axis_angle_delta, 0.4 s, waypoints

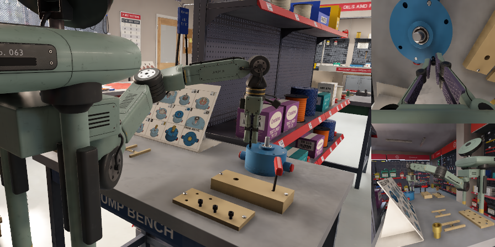R 754 -160 120, 0 0 -100, -95 -31 0, 10. Base. Camera -161 -561 399, 78 58 -24, 61 -79 3

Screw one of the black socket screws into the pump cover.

position: 0.1 -0.1 -0.5; rotation: -0.70 -0.03 -0.71 0.6; gripper: 0.1
base: -0.1 0.0 0.0
